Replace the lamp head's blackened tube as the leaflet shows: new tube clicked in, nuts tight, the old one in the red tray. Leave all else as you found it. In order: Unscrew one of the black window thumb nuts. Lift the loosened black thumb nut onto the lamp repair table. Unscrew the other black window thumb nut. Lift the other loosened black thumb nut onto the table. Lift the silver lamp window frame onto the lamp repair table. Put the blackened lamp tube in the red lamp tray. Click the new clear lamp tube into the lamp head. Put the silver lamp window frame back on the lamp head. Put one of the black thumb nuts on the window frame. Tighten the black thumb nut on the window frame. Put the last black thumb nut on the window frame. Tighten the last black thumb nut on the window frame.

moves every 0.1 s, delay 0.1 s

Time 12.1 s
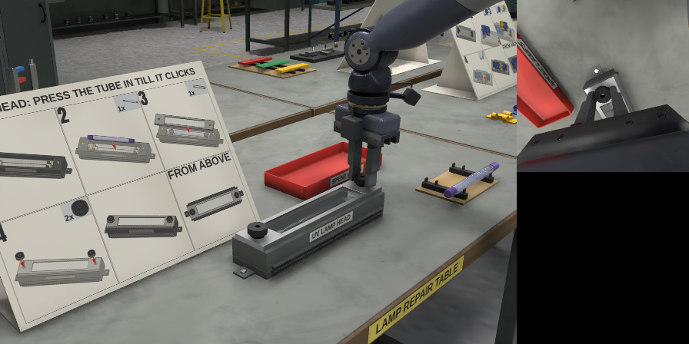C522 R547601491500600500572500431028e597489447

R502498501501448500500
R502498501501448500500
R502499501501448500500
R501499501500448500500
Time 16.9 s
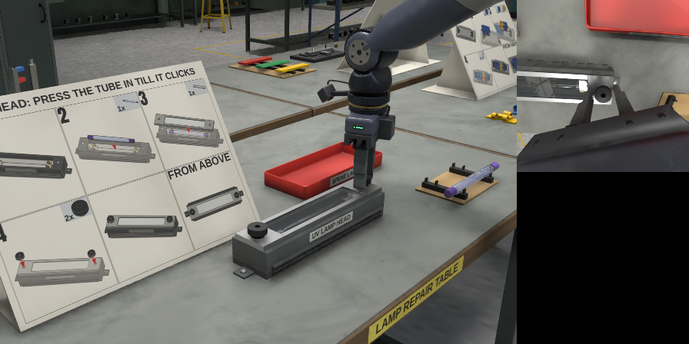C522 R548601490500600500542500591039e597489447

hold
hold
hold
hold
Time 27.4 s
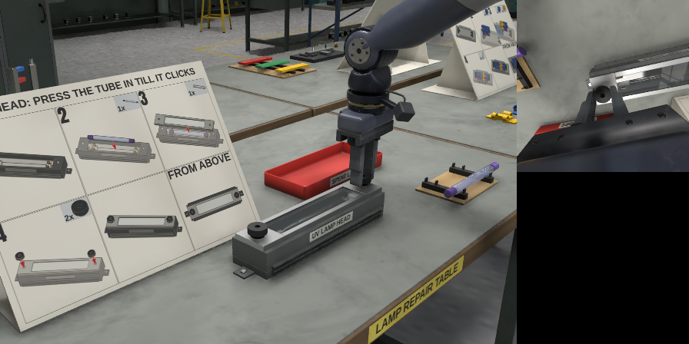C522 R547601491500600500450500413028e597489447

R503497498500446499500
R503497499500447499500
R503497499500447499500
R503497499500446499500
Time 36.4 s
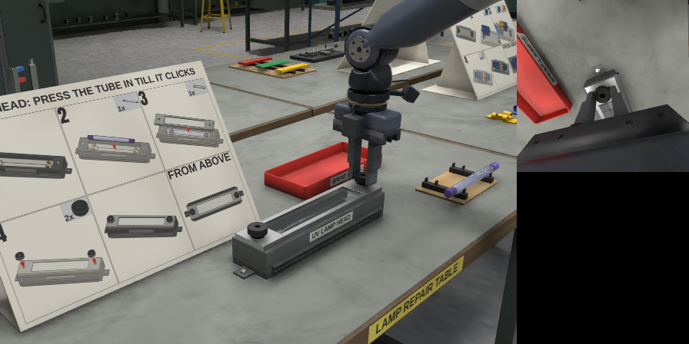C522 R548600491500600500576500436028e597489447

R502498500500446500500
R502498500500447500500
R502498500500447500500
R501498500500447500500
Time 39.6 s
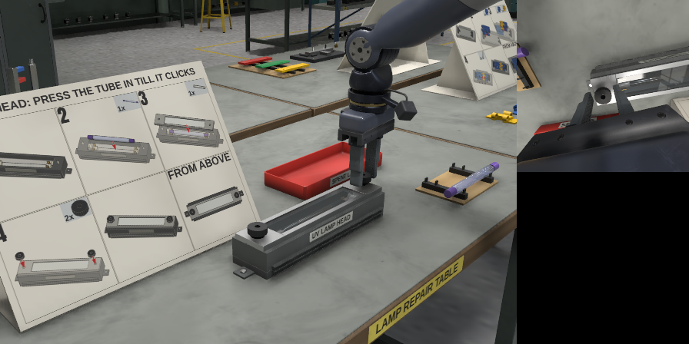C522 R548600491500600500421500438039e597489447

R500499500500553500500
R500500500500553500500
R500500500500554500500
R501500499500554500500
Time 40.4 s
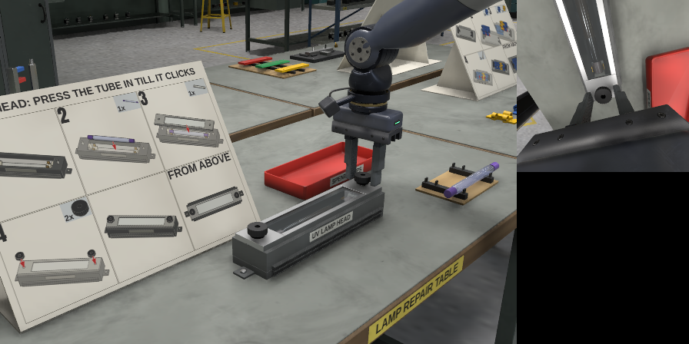C522 R548600491500600500440500580039e597489447

R501499500500553500500
R501499500500553500500
R501499500500554500500
R501500500500549500500
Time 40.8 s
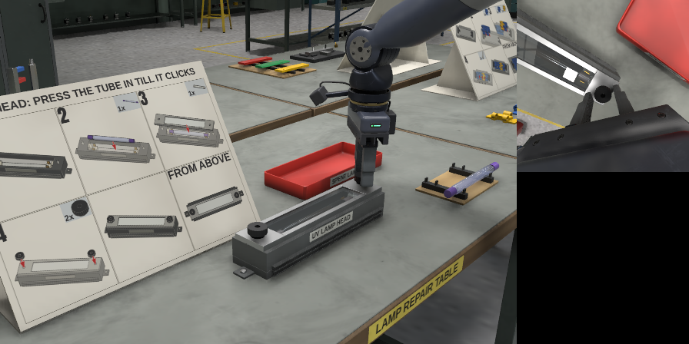C522 R548600491500600500515500599039e598489447

R500500500500531500500
R500500500500511500500
hold
R501499500500500500460
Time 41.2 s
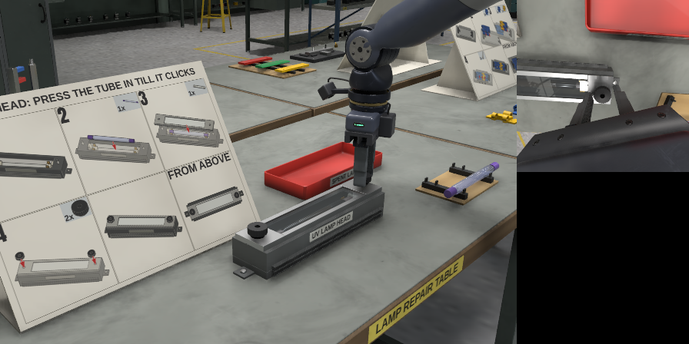C522 R548600491500600500542500591039e597489447

hold
hold
hold
hold
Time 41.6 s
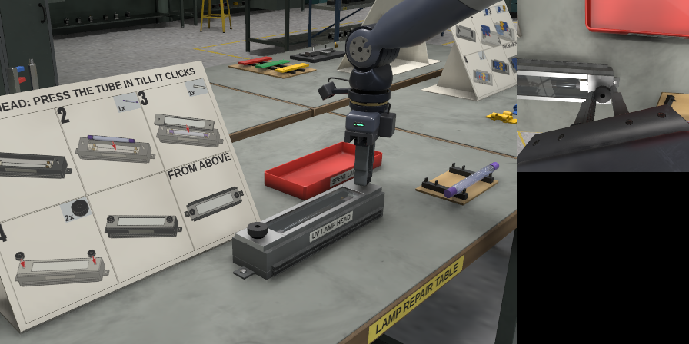C522 R548600491500600499542501591029e598489447

hold
R501498500501492500500
R501497500501482500500
R500497500500467500500
R500497500500454500500
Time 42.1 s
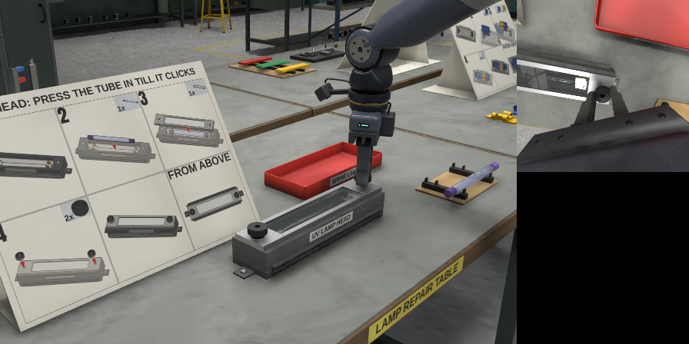C522 R548600491500600499516501599029e598489447

R500497500501448500500
R500497499500447500500
R500497499500447500500
R501497499500446500500
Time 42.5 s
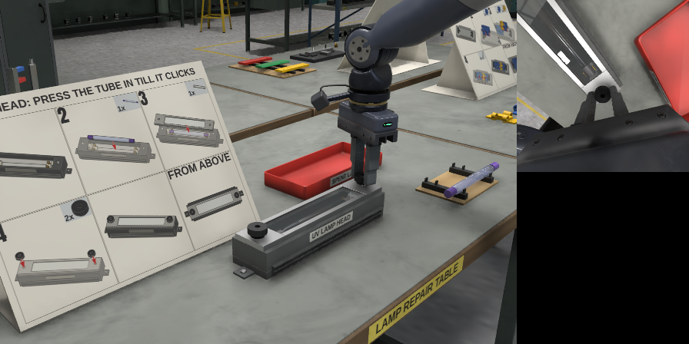C522 R548600491500600500441500581029e597489447

R501497499500447500500
R501497498500447500500
R501497498500447500500
R501497498500447500500
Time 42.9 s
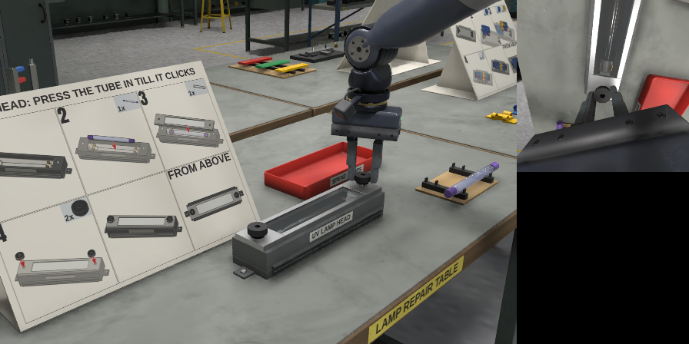C522 R548600491500600500401500515029e597489447

R502497498500446500500
R502497498500446500500
R502497498499446500500
R502499499499446500500
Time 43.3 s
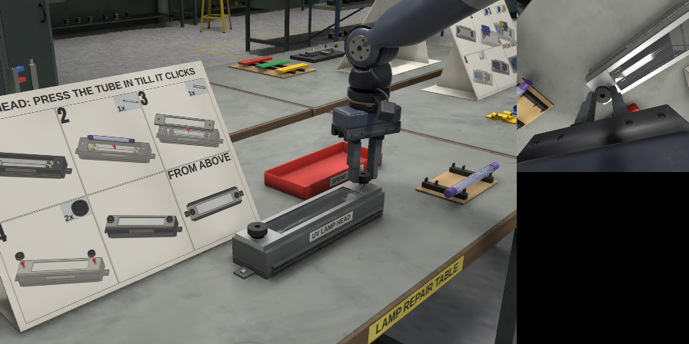C522 R548599491500600500420500439029e598488446

R501500500500447500500
R500500499500447500500
R500500499500446500500
R501500500500446500500
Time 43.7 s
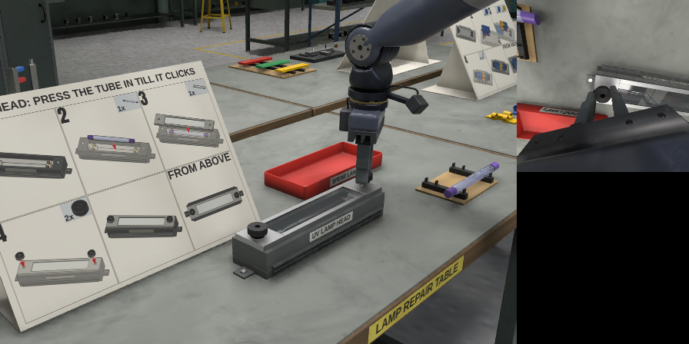C522 R548599491500600500488500401029e598488447

R501500500500447500500
R501500500500447500500
R501500500500447500500
R501500499500447500500
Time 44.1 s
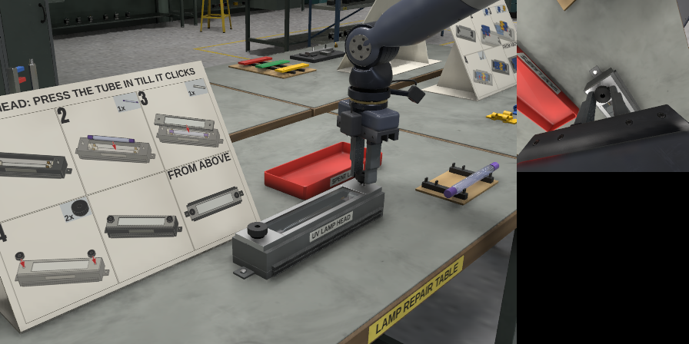C522 R548599491500600500563500422029e598489447

R500500499500447500500
R500500499500446500500
R500500500500446500500
R501499500500447500500
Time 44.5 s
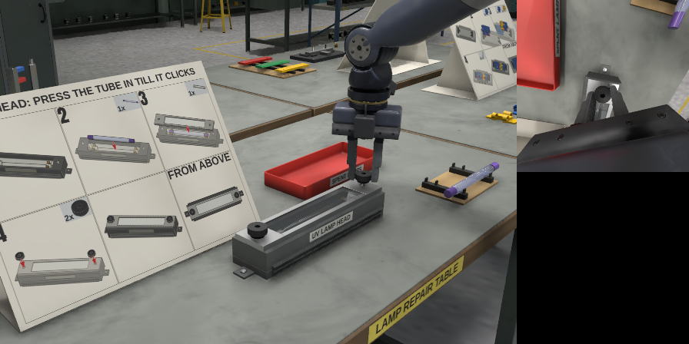C522 R548599491500600500600500490029e597489447

R501499500500447500500
R501499499500450501500
R500499499500469501500
R500499500500489500500
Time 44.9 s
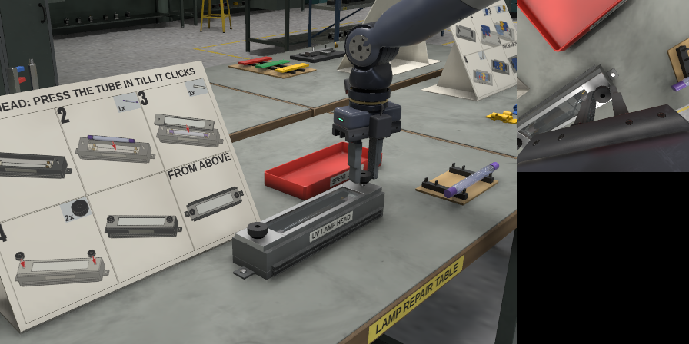C522 R548599490500600500585500553029e598488446

hold
hold
R501495499500508500500
R501491499500515500500
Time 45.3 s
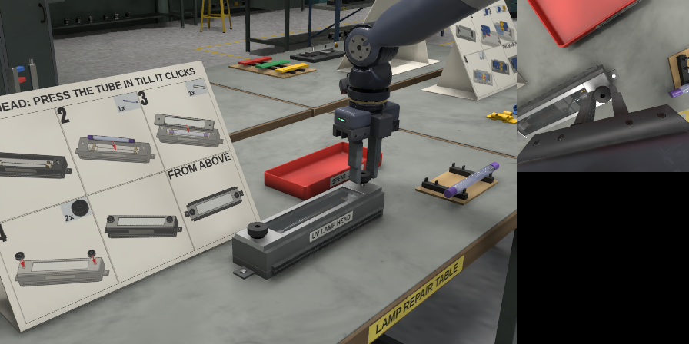C522 R548599490500600500586500551029e598488446

R503486500500518500500
R506484501500518500500
R514487501500518500500
R522492502500519500500
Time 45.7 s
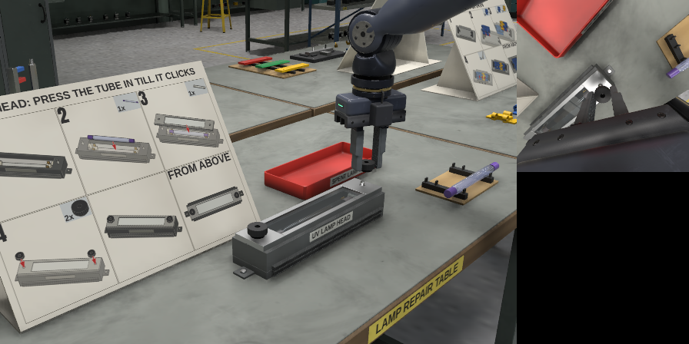C522 R551593491500600500596500526029e602486444

R529497504500518500500
R533499505500518500500
R535502506500518500500
R534506505500518500500
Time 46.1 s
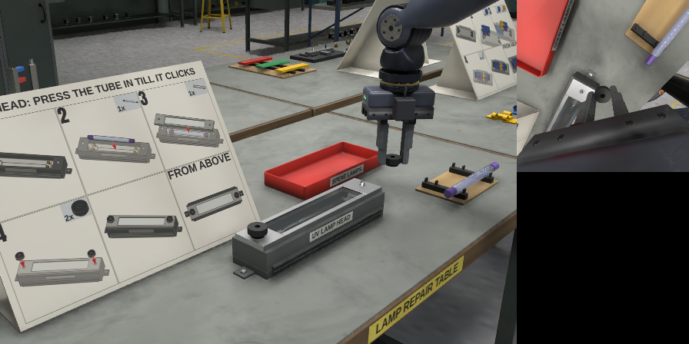C522 R564593493500600500600500499029e609482443

R523516504500518499500
R511525502500517499500
R503528500500517499500
R501525499501518500500
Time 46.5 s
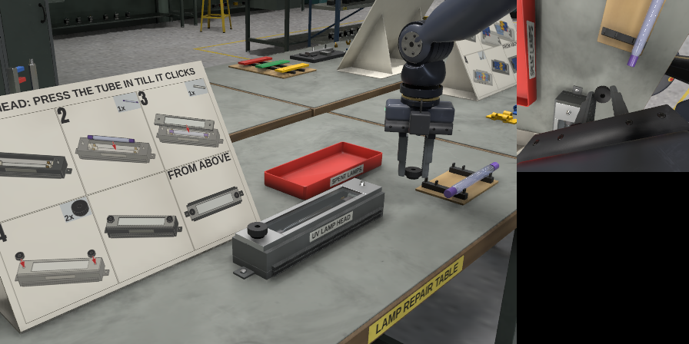C522 R571602494500600499596499472029e608484447

R499521499501518500500
R499518500500518500500
R500516500500518500500
R501513499500518500500
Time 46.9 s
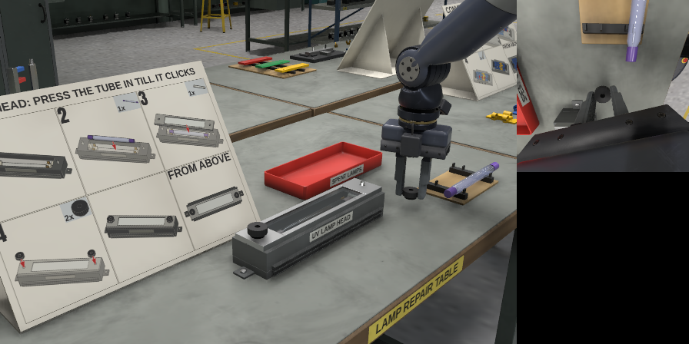C522 R570611494500600500585499447029e605488451

R501510499500518501500
R500507500500516501500
R500503500500510500500
hold
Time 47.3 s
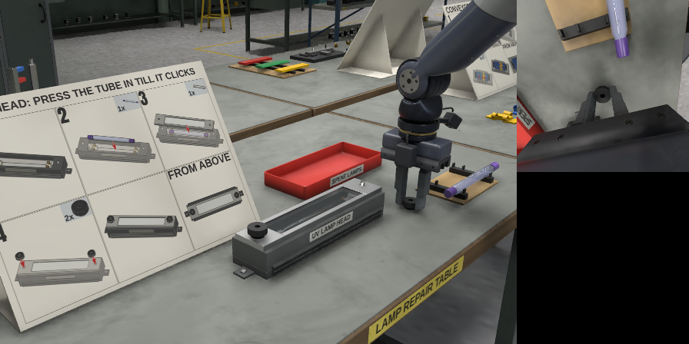C522 R570614493500600500571500430029e603489453

hold
hold
R500500500500500500515
hold
hold
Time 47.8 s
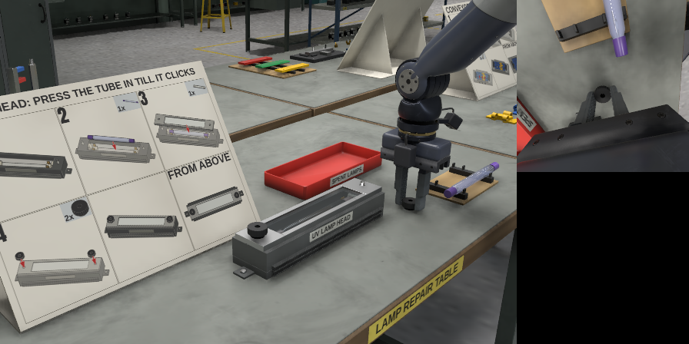C522 R570614493500600500571500429037e603489453

hold
hold
hold
R500495499500508500500
R500490499500516500500
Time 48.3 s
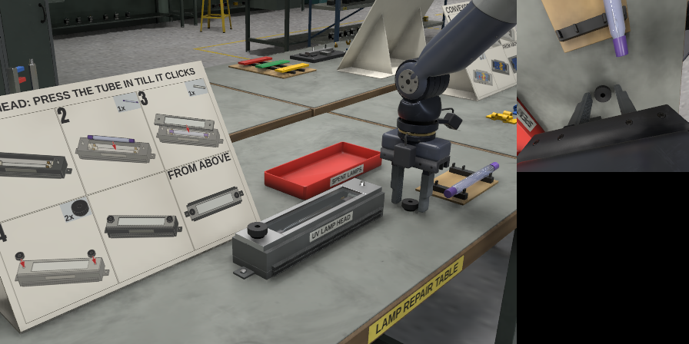C522 R570614493500600500570500428044e603489452

R500487499501519500500
R500487499500519500500
R500486500500519500500
R500484501500519500500
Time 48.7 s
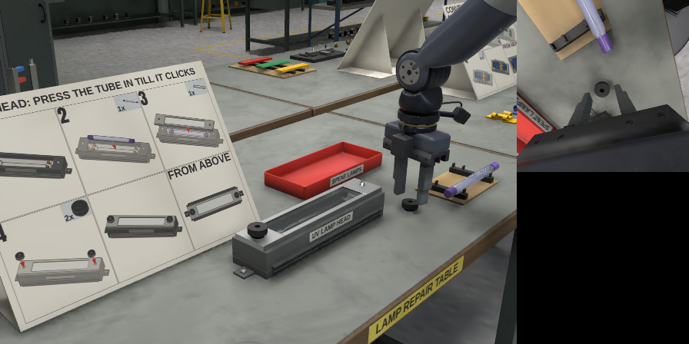C522 R570609493500600500547500412044e606486449

R501482500500519500500
R501481500500519500500
R500480499500519500500
R498479498500519500500
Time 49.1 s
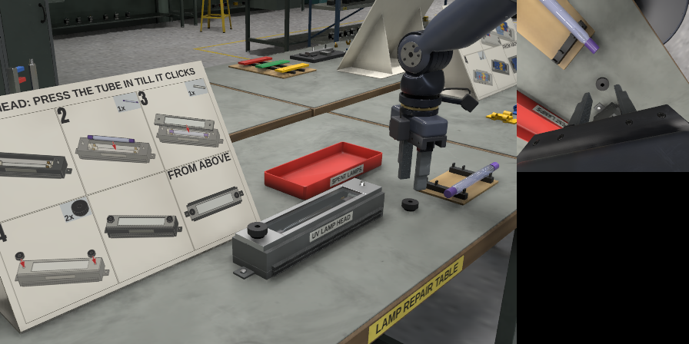C522 R570601493500600500520500402044e609483445

R495480496500519500500
R491483493500519500500
R487489490500518500500
R484494488500518500500
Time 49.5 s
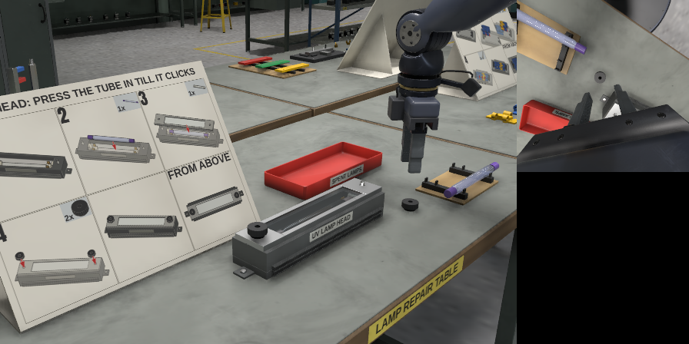C522 R567593491500600500491500400044e610481441

R482497487500519500500
R481499486499519500500
R482500486499519500500
R482499486500519501500
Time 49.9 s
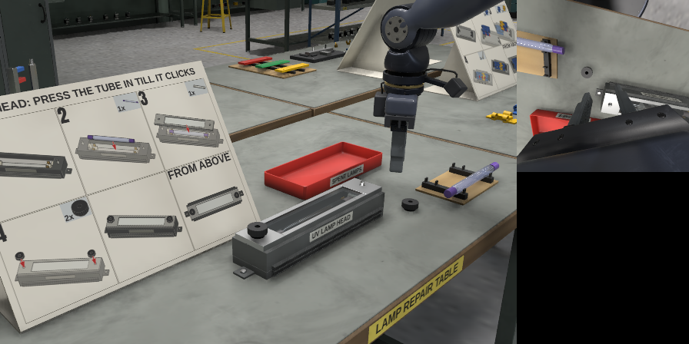C522 R559592486501600500464500407044e607482439

R482499486500519501500
R482500486500519500500
R482501487500519500500
R482500487500519500500
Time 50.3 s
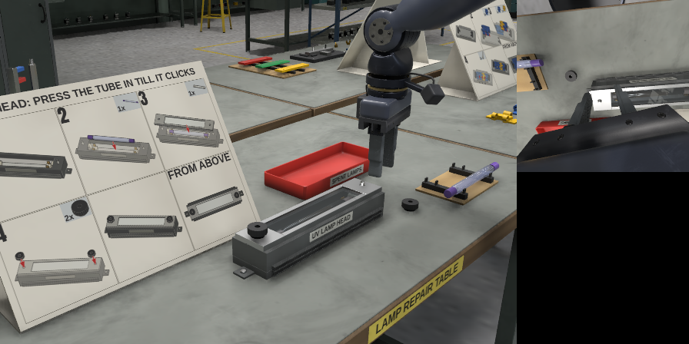C522 R551592480500600500439500421044e604483438

R482499487500519500500
R482499486500519501500
R483500487500519501500
R483500488500519500500
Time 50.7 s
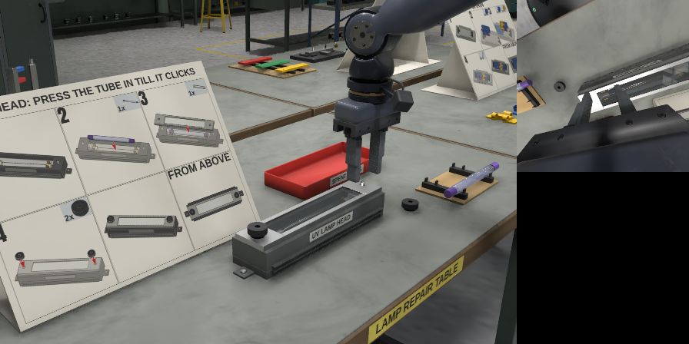C522 R543592474500600500419500441044e600484436

R483500488499519500500
R483499487500519501500
R483499487500519500500
R483499486500519500500
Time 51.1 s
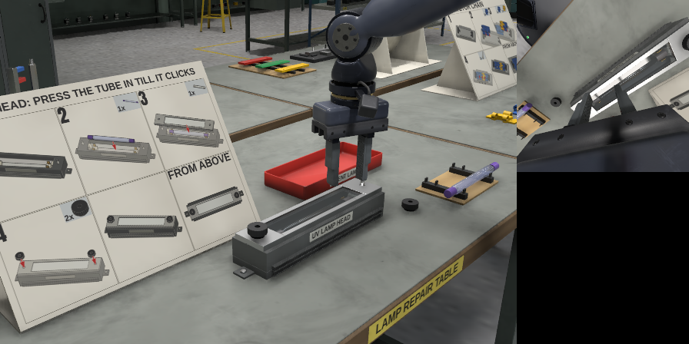C522 R535592469500600500406500467044e596485435

R483500487500518500500
R483500488500518501500
R483500487500519501500
R483499487500519500500
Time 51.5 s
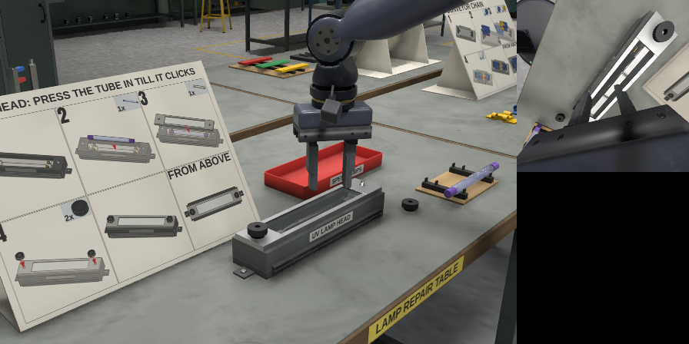C522 R528592464500600500400500495044e591487433

R483499487500519500500
R482500487500519501500
R483500487500519501500
R484499488499519500500
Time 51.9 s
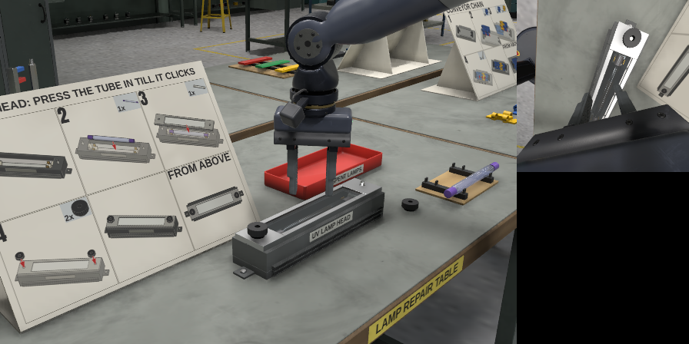C522 R520592458500600501403500523044e587490432

R484499489499519500500
R485499490500519500500
R486500490500519500500
R488500490500519501500
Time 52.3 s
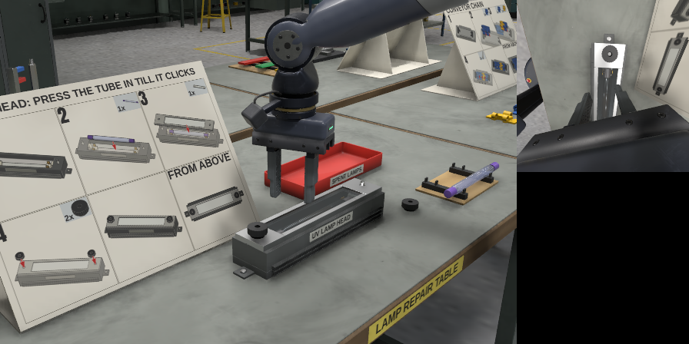C522 R512592453501600500413501550044e582492430

R489500490500519501500
R490501491500518500500
R491502493500518500500
R491502493500519500500
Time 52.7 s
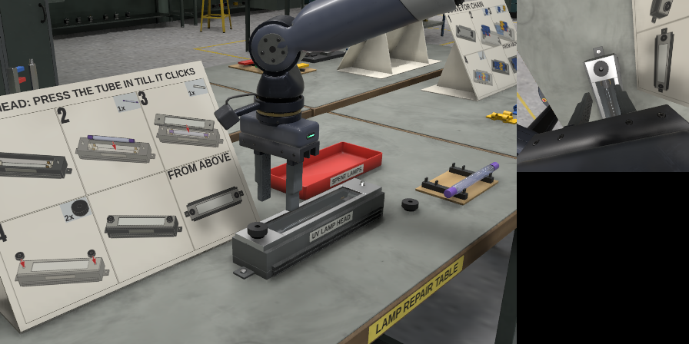C522 R507592449500600500431500572044e579495429

R492503493500519500500
R493503494500519500500
R495503495500519501500
R496503495500519501500
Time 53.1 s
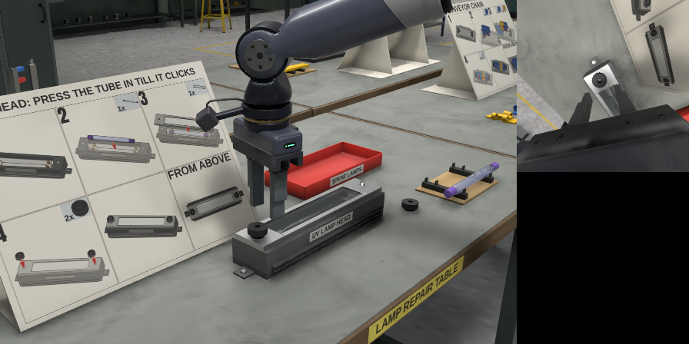C522 R504594447501600500454500589044e576497428

R497502496500519500500
R497501497500518500500
R498501497500518500500
R498501498500518500500
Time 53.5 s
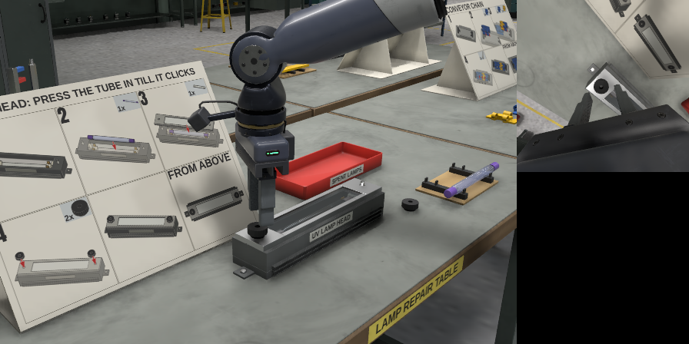C522 R502595445500600500481500598044e575498428

R499501499500511500500
hold
hold
hold
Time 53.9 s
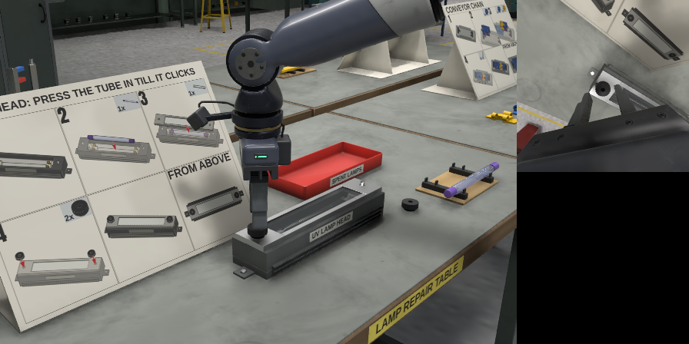C522 R501596444500600500494500600044e574498428

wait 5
R501504500500500500495
R501509500
R501512500
R501511501
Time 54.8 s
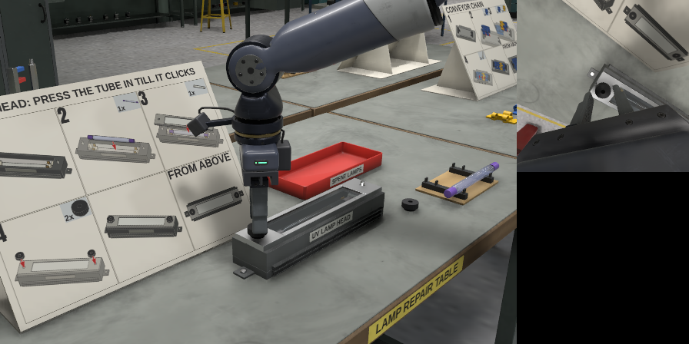C522 R501599444501600500494500600039e573499428

R501507501
R501502500
hold
hold
R501499500500500501461
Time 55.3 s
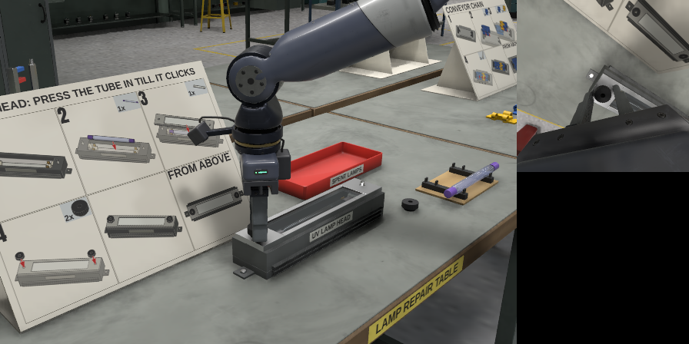C522 R501601444501600500494500600039e572500428

hold
hold
hold
hold
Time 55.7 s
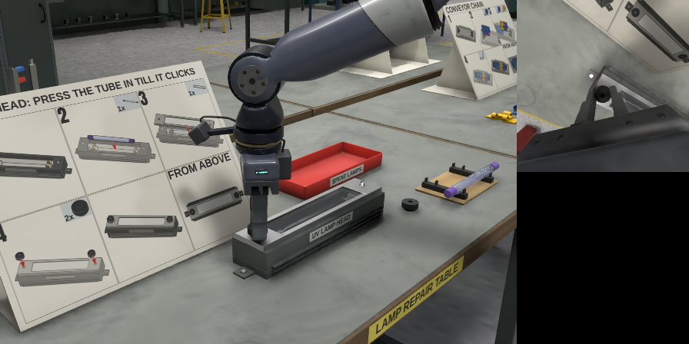C522 R501601444500600500494500600028e573500428

hold
R501497500500492500500
R501496500500482500500
R501496500500467500500
R501496500500454500500
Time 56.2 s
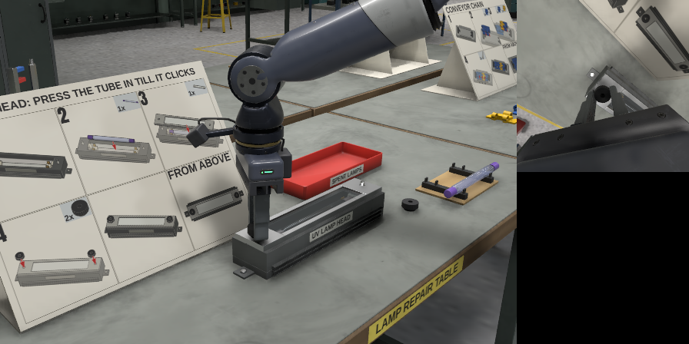C522 R501601445500600500468500595028e573500428

R501496500500447500500
R501496499500447500500
R501496499500446500500
R502496499500446500500
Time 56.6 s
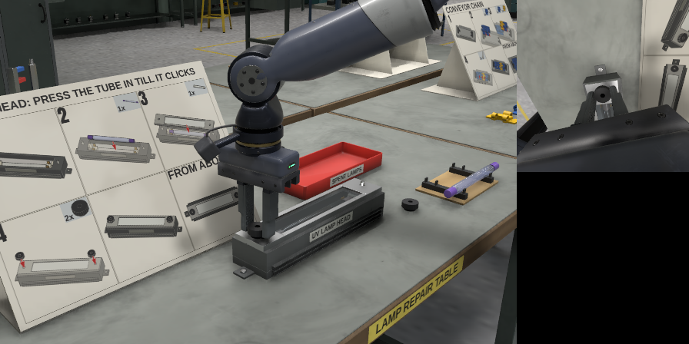C522 R501601445500600500410500544028e573500428

R502496499500447500500
R502496499500447500500
R502497499500446500500
R502497499500447499500
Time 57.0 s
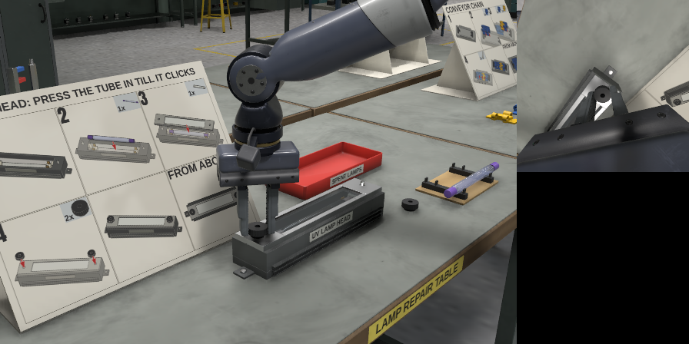C522 R501601445500600500406500466028e573500428

R503497499500448499500
R503496499500446499500
R503496499500446499500
R503496500500447499500
